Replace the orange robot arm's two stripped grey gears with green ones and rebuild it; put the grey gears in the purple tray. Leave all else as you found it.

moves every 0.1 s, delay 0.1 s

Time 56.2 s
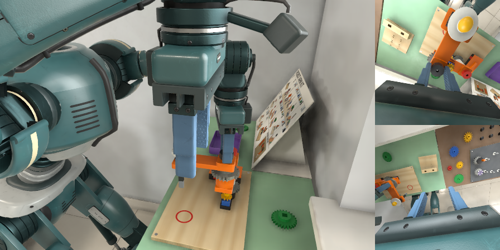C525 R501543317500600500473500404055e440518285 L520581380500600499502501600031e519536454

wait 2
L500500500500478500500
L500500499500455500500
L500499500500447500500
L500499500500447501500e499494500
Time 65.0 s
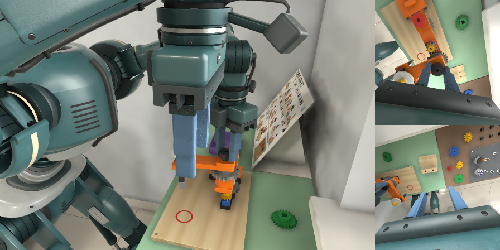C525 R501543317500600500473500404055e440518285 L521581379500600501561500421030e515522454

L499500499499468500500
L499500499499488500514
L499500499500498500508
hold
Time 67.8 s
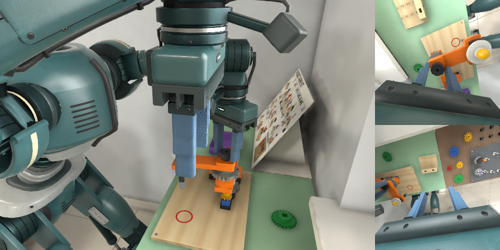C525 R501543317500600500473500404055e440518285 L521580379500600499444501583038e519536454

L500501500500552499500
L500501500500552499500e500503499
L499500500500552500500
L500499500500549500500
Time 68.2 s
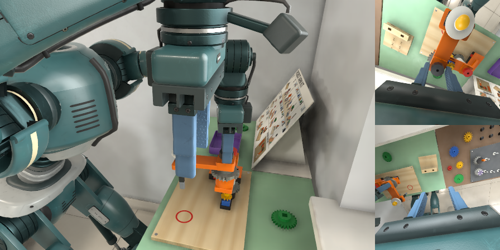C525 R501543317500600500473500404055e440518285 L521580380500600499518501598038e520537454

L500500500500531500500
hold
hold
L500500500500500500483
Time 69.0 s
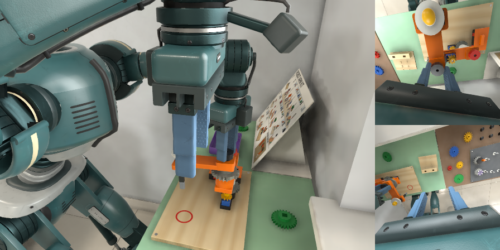C525 R501543317500600500473500404055e440518285 L521580380500600500560500580031e520539454

hold
L500500499500478500500
L500500499500457500500e499493500
L500500499500449500500
L500501499500447500500
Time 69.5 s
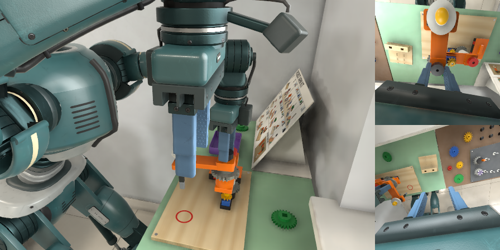C525 R501543317500600500473500404055e440518285 L521580380500600500534500594030e520538454

L500501500500447500500
L500501500500447500500e499494501
L500500499500448500500
L500500499500448500500
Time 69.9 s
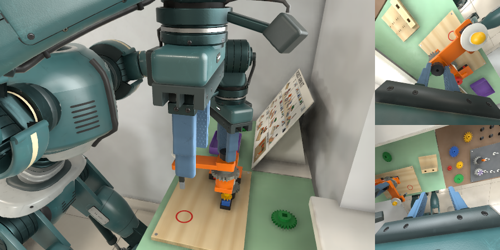C525 R501543317500600500473500404055e440518285 L521580379500600500467500594030e519536454

L500500499500448500500e499494501
L500500500500447500500
L500500500499448500500
L500500500499448500500e498492501
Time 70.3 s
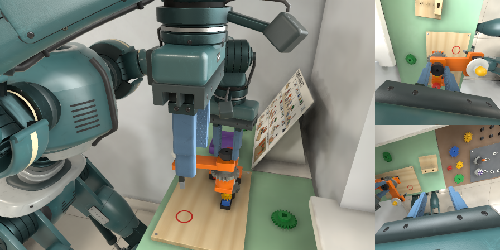C525 R501543317500600500473500404055e440518285 L521580379501600500407501536030e519533454

L500500500500448500500
L500500500500448500500
L499500499500448500500
L499500499500447500500e498492500
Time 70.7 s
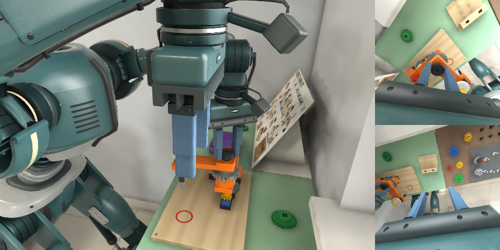C525 R501543317500600500473500404055e440518285 L521580379501600500408501461030e518531454

L499500499499447500500
L499500499499448500500
L499500499499448500500e497491500
L499500499499448501500
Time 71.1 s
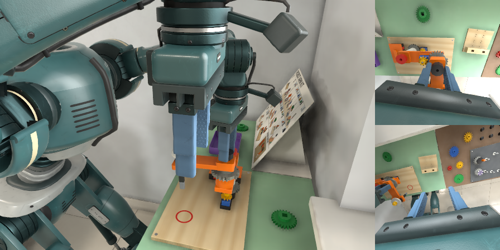C525 R501543317500600500473500404055e440518285 L521580379501600500462501407030e517528454

L499500499499448500500
L499500499499448500500e497491500
L499500499499448500500
L499500499499448500500
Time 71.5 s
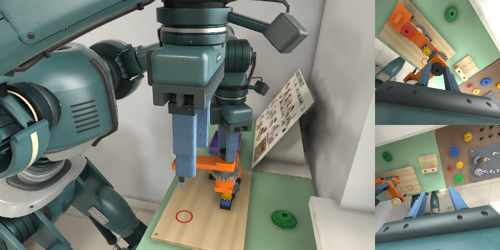C525 R501543317500600500473500404055e440518285 L521580379501600501528500404030e516524454

L499500499499447500500e496490500
L499500499499451500500
L499500499499469500500
L499500499499489500514
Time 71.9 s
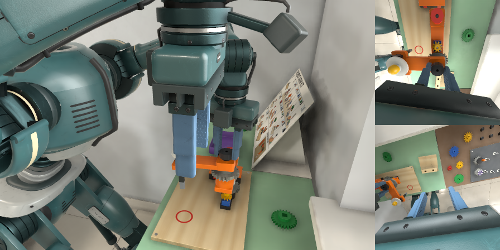C525 R501543317500600500473500404055e440518285 L521580380500600501591500458030e515520454

L499500499499499500508
hold
hold
L500500500500503500500
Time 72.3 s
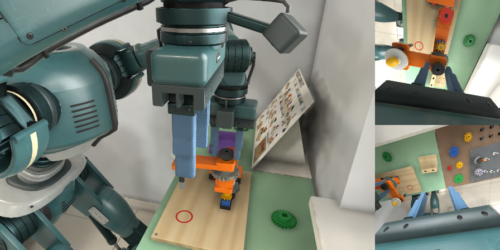C525 R500543317500600500473500404055e440518285 L521580379500600500594500467038e514520454

L500500500500521500500
L500500500500541500500e502505501
L501500500500551500500
L501499500500552499500
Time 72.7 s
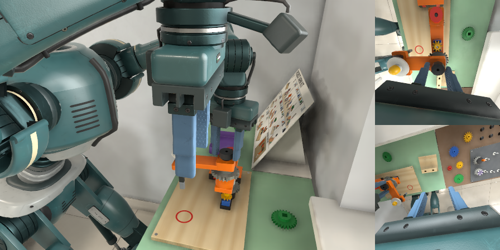C525 R500543317500600500473500404055e440518285 L521580379500600500586500448038e515521454

L500500501500552500500
L500501500500552500500e503508500
L500501500500552500500
L500500499500552499500
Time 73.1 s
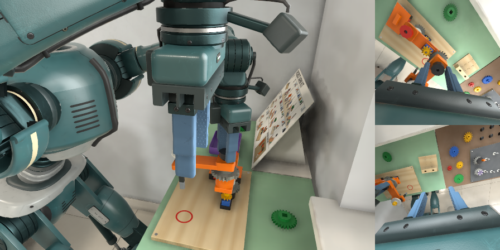C525 R501543317500600500473500404055e440518285 L521580379500600500516500401038e517525455

L499500500501553500500
L499500500501553500500e502507498
L500500500500552500500
L500500500500552500500e501504500
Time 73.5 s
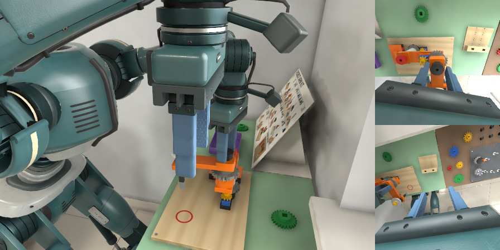C525 R501543317500600500473500404055e440518285 L520580379500600500442500418038e518529454

L500500500500552500500
L500499500500552500500
L501500500500552500500
L501500500500552499500e501504499
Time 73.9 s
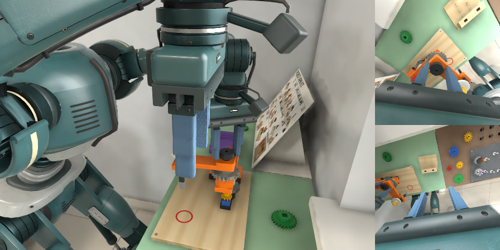C525 R501543317500600500473500404055e440518285 L520580379500600500404500473038e518532454

L500500500500552499500
L499500500500552500500
L500500500500551500500
L500500500500552500500e501504499
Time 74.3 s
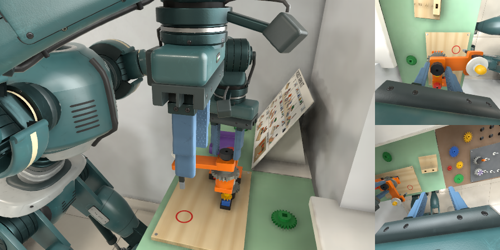C525 R500543317500600500473500404055e440518285 L520580379500600499412501548038e519534454

L500500500500552500500
L500500500500552499500
L500500500500552499500e500502499
L500500500500553500500
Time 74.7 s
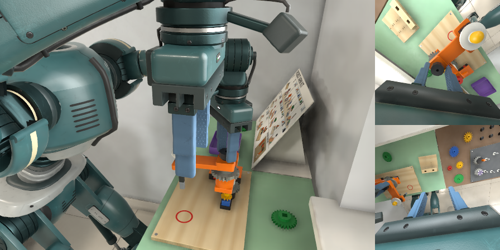C525 R501543317500600500473500404055e439518285 L521580379500600499479501598038e520537454

L500500500500552500500
L500500500500548500500
L500500500500531500500
hold
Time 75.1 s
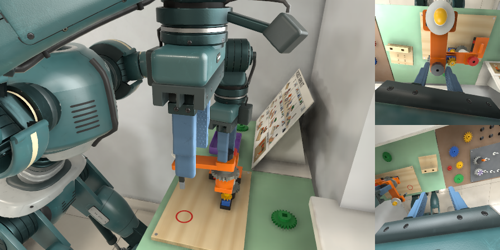C525 R501543317500600500473500404055e440518285 L521580380500600500545501590038e520539453

hold
L500501500500500500483
hold
hold
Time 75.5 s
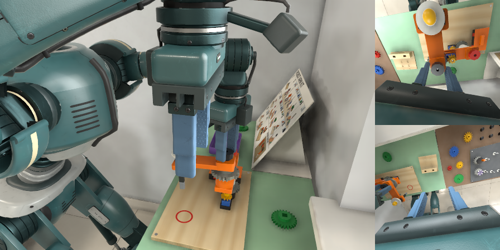C525 R501543317500600500473500404055e440518285 L521580379500600499560501580033e520539453

hold
hold
hold
L500500499500478500500e499494500
L500500499500457500500
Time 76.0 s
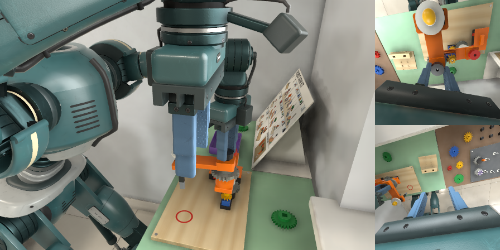C525 R501543317500600500473500404055e440518285 L521580380500600500558500582030e520539453

L499500499500448500500
L499500499500448500500
L499500499500448500500e499494500
L499500500500448500500
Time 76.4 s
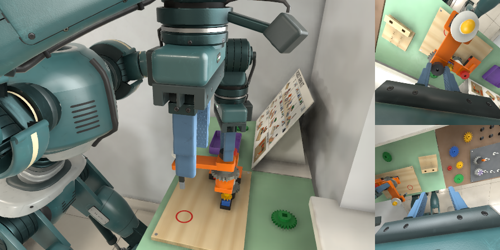C525 R501543317500600500473500404055e440518285 L521580380500600500495500600030e520537454

L499500500500448500500
L499500499500448501500e499494500
L499500499500448501500
L499500499500447500500
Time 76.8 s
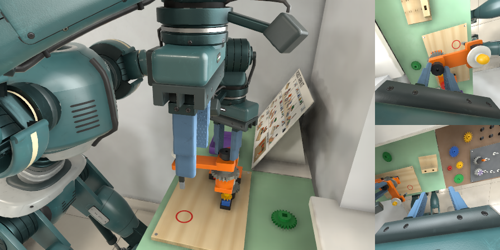C525 R501543317500600500473500404055e440518285 L521580379500600500421501561030e519535454

L499500499500448500500e498493501
L499500499499448501500
L499500499499448501500
L499500499499448500500
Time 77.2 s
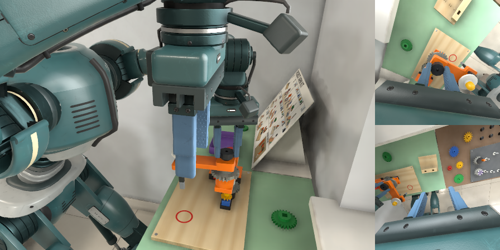C525 R501543317500600500473500404055e440518285 L521580379501600500401501488030e518532454

L499500499499448500500e498492501
L499500499499448501500
L499500499499448501500
L499500499499447500500e498492500
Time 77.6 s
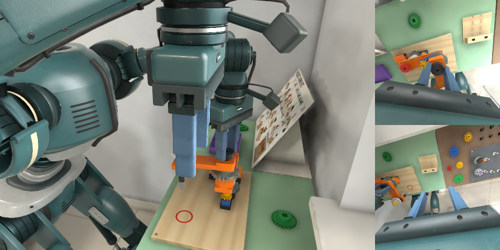C525 R501543317500600500473500404055e440518285 L521580379501600500437501422030e518529454

L499500499499448500500
L500500499499448500500e497491501
L500500499499448500500
L500500499499448500500
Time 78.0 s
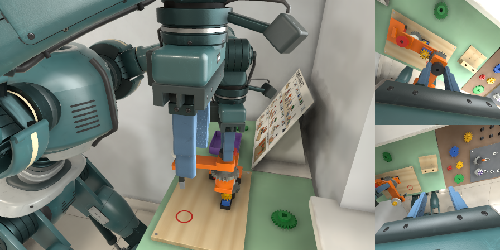C525 R501543317500600500473500404055e440518285 L521580379501600501510501400030e517526454

L500500499499448500500e497490500
L500500499499447500500
L500500499499448500500
L499500499499451500500e495489500
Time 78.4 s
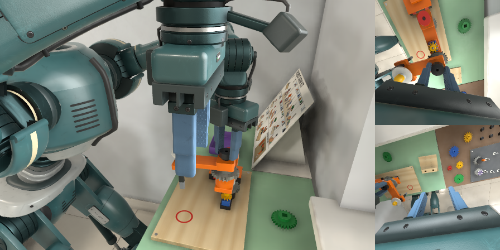C525 R501543317500600500473500404055e440518285 L521580379500600501576501435030e515522454

L499500499499469499500
L499500499499489500515
L500500499499499500509
L500500500
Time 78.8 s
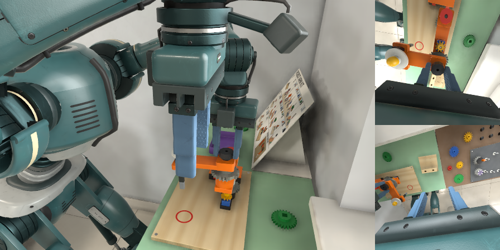C525 R501543317500600500473500404055e440518285 L521580379499600500595501468037e514519454

L501500501500500499500
L501500501500504499500
L500500500500522500500
L500500500500543500500
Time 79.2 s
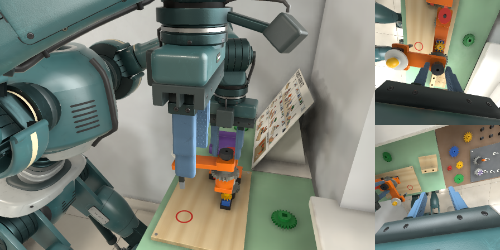C525 R501543317500600500473500404055e440518285 L521580379500600500592500462039e514519454

L501500500500553500500
L500500500500554500500e504510500
L500501499500554500500
L500501500500555499500e502506499
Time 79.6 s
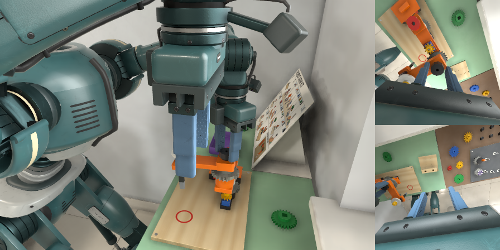C525 R501543317500600500473500404055e440518285 L521580379500600500549500413039e516524455

L500500500500554499500
L500499500500555500500
L500500499501554500500
L501501499501554500500e502507498
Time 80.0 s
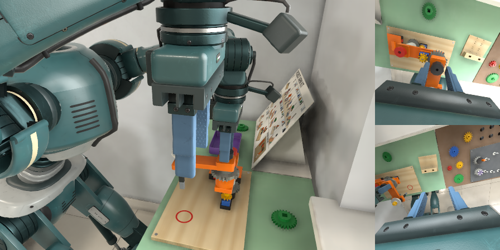C525 R500543317500600500473500404055e440518285 L521580379500600499471500404039e517527455

L500500499500555500500
L499499500500555500500
L499500501500554500500e501505500
L500500501500554499500
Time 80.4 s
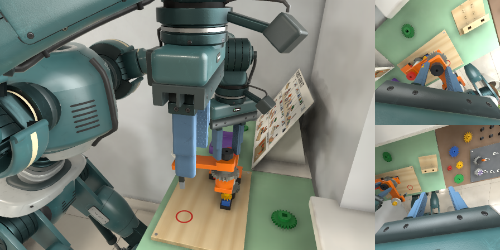C525 R501543317500600500473500404055e440518285 L520580379500600500407500464039e518531454

L500500500500554499500
L500500500500554500500
L500501500501555500500e501505499
L501500500500555500500
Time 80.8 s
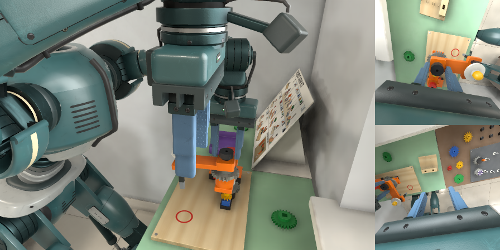C525 R501543317500600500473500404055e440518285 L520580379500600499406500533039e519534454

L500500500500555500500
L500500501500554500500e501505500
L500500501500554499500
L500500501500554499500
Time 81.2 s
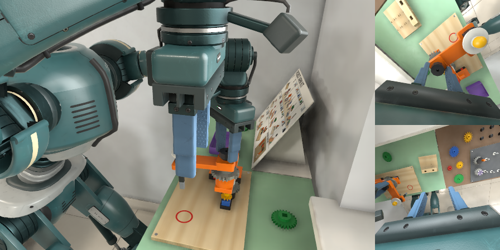C525 R501543317500600500473500404055e440518285 L521580379500600500468500595039e519536454

L500500500500554500500e501504499
L500500499500555500500
L501500499500555500500
L500500500500555500500e500502499
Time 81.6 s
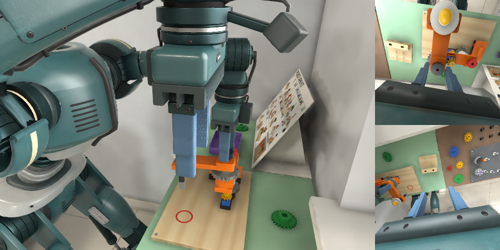C525 R501543317500600500473500404055e439518285 L521580379500600500547500589039e520538454

L500500500500554500500
L500500500500551499500
L500500499500532500500
L500500500500512500500
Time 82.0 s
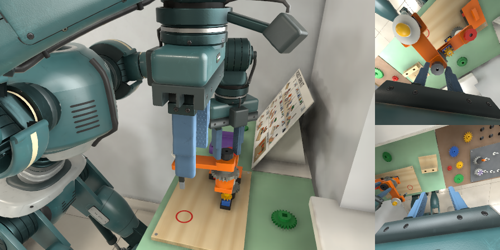C525 R501543317500600500473500404055e440518285 L521580379500600500594500533039e520540453

L500500500
L500500500500500500483
hold
hold
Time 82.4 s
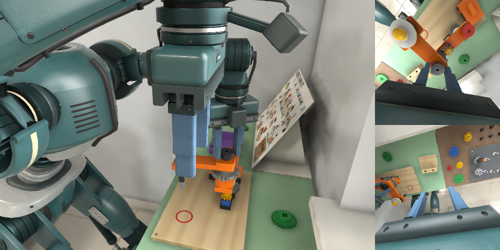C525 R501543317500600500473500404055e440518285 L521580379500600500596500529032e520540453

hold
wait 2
L500500500500476500500
L500500500500453500500e499494501
L500500500500445500500
